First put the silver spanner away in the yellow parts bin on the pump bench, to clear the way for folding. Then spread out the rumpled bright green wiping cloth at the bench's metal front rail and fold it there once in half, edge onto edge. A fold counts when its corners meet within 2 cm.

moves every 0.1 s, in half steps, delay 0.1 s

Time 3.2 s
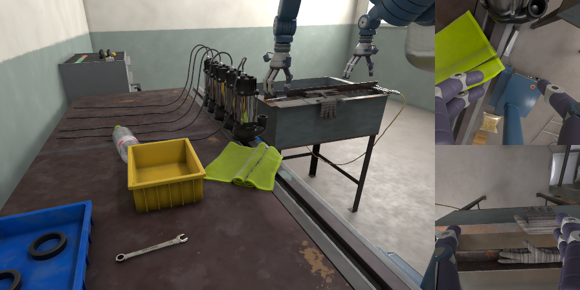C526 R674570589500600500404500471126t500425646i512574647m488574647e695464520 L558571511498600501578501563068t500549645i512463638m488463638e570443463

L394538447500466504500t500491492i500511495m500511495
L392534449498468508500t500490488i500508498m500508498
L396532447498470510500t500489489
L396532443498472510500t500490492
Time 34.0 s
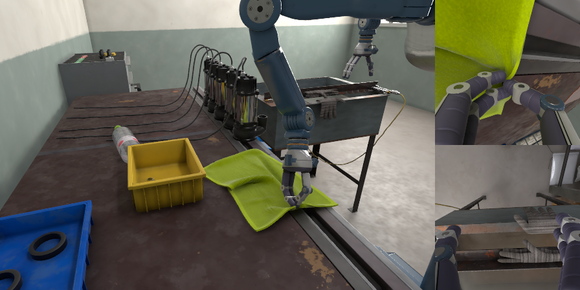C526 R673570589500600500404500471126t500425646i512574647m488574647e695464520 L555622402493585448547457423000t500503642i512490645m488499644e529497425

L491504412486516492500m500515492
L493504416488514492500
L495504426490512492500
L496502444494508494500i500518492
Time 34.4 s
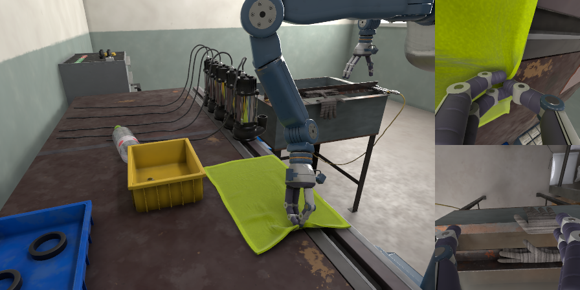C526 R673570589500600500404500471126t500425646i512574647m488574647e695464520 L553624384492580441536447423000t500503642i512491645m488499644e529502419

L498500470
L500498488498502500500
hold
hold
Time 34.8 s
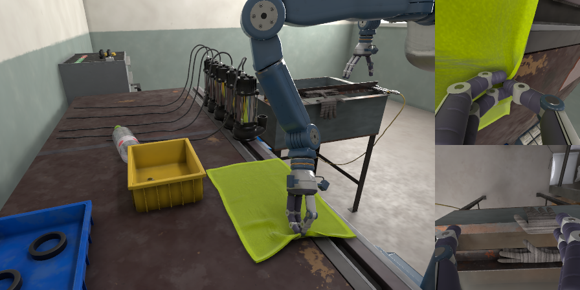C526 R674570589500600500404500471126t500425646i512574647m488574647e695464520 L552624379491579439532445423000t500503642i512491645m488499644e529503416

Li500518491
hold
Lt500482489i500517492m500513493
Lt500494496i500506497m500501498
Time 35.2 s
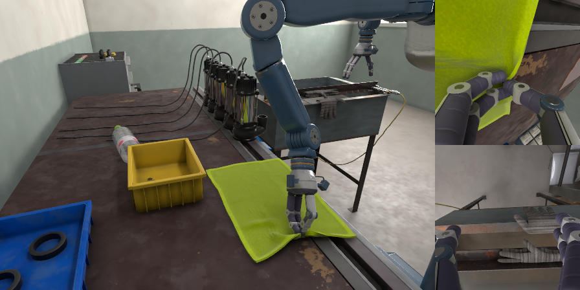C526 R673570589500600500404500471126t500425646i512574647m488574647e695464520 L552624379491579439532444423000t500503642i512491645m488499644e529503417

Lt500515502i500490501m500483502
Lt500522503i500481502m500472503
Lt500526503i500479501
Lt500518502i500486501
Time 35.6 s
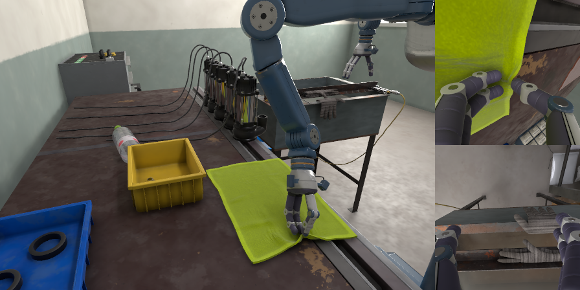C526 R673570589500600500404500471126t500425646i512574647m488574647e695464520 L552624379491579439532444423011t500513644i512484646m488487645e529503417

Lt500509501i500487501m500493500
Li500488502
Li500487502
Li500486502
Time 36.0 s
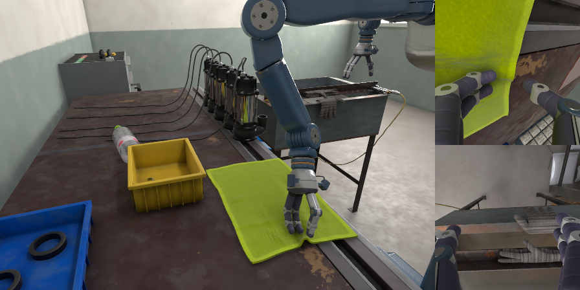C526 R674570589500600500404500471126t500425646i512574647m488574647e695464520 L552623379491579439532445423039t500531646i512477645m488472646e529503416

Lt500499500i500485503
Li500484503
L498498496498500500500i500483503m500499500
L500486494490500500500i500482503
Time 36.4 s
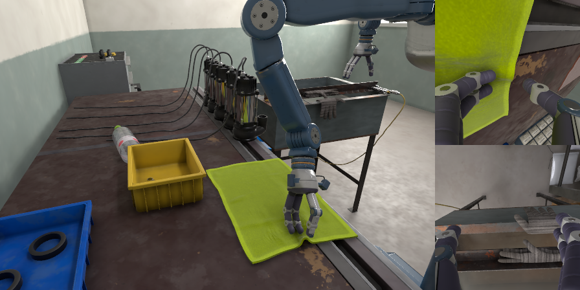C526 R674570589500600500404500471126t500425646i512574647m488574647e695464520 L552623379491579439532445423039t500530646i512476645m488471646e529503416

L498472494482502500500i500482503
L494462504480502500500i500485502
L488464522484500498500i500492501
L476480550496496494500i500505499
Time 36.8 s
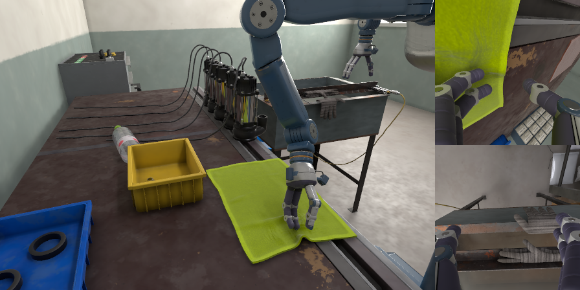C526 R673570589500600500404500471126t500425646i512574647m488574647e695464520 L552618381491572431532436430048t500530646i512459648m488471646e529502417

L461494576508496492500i500511499
L447504590516496490500i500512499
L441504587520496490500
L433502587522496490500i500504499
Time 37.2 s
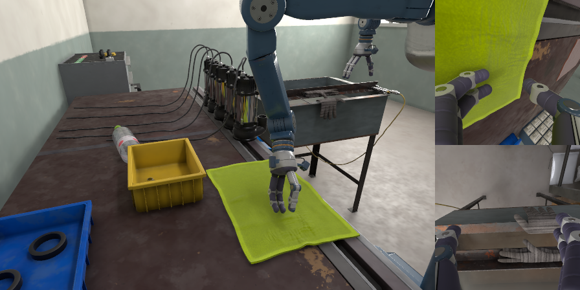C526 R674570589500600500404500471126t500425646i512574647m488574647e695464520 L545618395496575434530438428044t500530646i512467647m488471646e528497416

L429498583524496490500
L429492581524496490500
L429486581524496490500
L431484579526498494500
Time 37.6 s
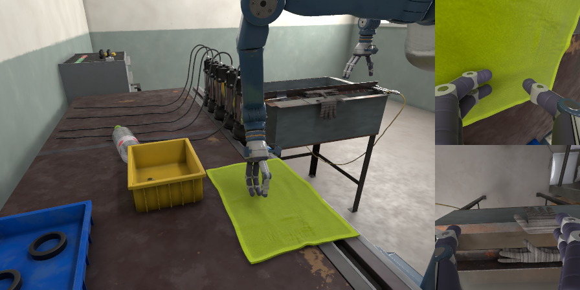C526 R673570589500600500404500471126t500425646i512574647m488574647e695464520 L529619417506586449529450419042t500530646i512471646m488471646e528493417

L429484579528500496500
L429484577528500500500
L431484575530500502500
L433484577534500504500
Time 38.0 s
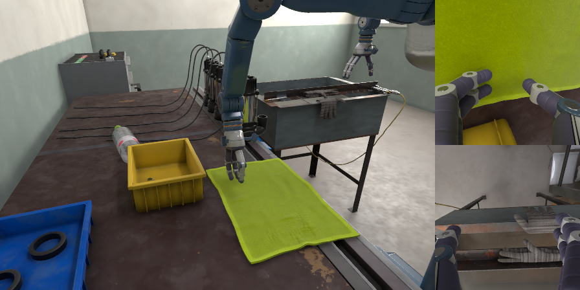C526 R673570589500600500404500471126t500425646i512574647m488574647e695464520 L514618437508594467528466410042t500530646i512471646m488471646e529490422

L437484577534500506500
L443486576534500508500
L449486572534500510500
L464486552528500508500
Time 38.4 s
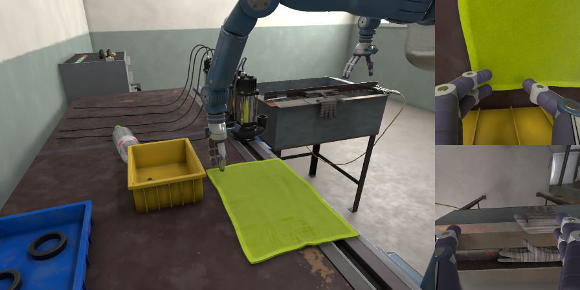C526 R673570589500600500404500471126t500425646i512574647m488574647e695464520 L500617456504599491529490405042t500530646i512471646m488471646e530489428

L478488532518498506500
L494490510508498504500
hold
hold
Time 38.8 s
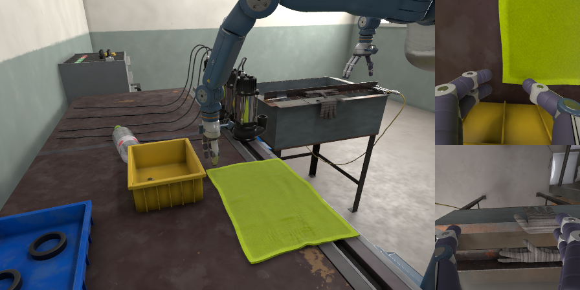C526 R673570589500600500404500471126t500425646i512574647m488574647e695464520 L494617463500600502530502404042t500530646i512471646m488471646e530489431

L506490490500500500500
hold
hold
L504496490
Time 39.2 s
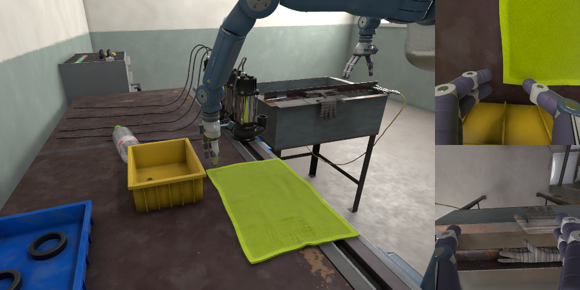C526 R673570589500600500404500471126t500425646i512574647m488574647e695464520 L495617464500600502529502404042t500530646i512471646m488471646e530489431

L502506492
L502516494
L502522496
L502524496
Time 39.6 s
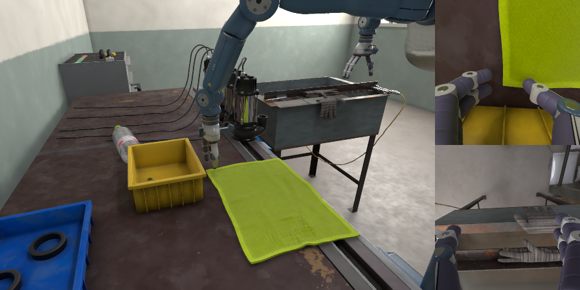C526 R673570589500600500404500471126t500425646i512574647m488574647e695464520 L494620464500600502529502404042t500530646i512471646m488471646e531492435

L500522494500500502500
L500516492
L502510494
L502502494
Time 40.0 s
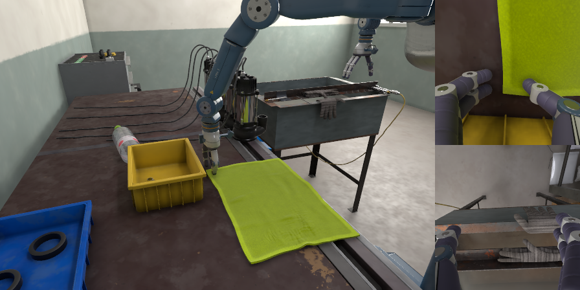C526 R673570589500600500404500471126t500425646i512574647m488574647e695464520 L494626464500600502529502404042t500530646i512471646m488471646e533497441

hold
hold
Lt500501500
Lt500495500i500505500m500505500
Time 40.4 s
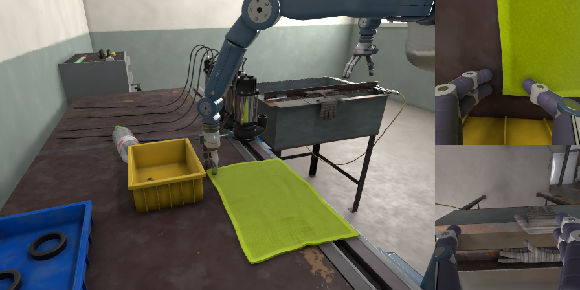C526 R674570589500600500404500471126t500425646i512574647m488574647e695464520 L494627464500600502529502404042t500530645i512471646m488471646e533498442

Lt500496500
Lt500496500m500505500
Lt500496500i500504500m500505500
Lt500496500i500504500m500505500
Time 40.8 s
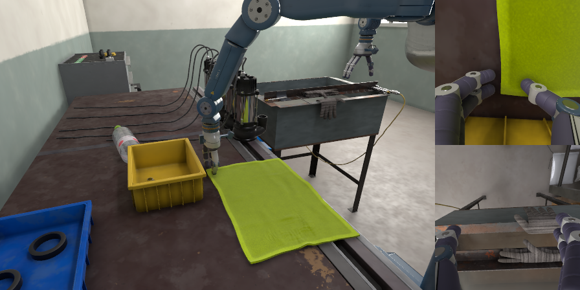C526 R674570589500600500404500471126t500425646i512574647m488574647e695464520 L494627464500600502529502404034t500527645i512476646m488475646e533498442

Li500504500m500505500
Lt500496500i500504500m500505500
Li500504500m500505500
Lt500497500i500504500m500505500
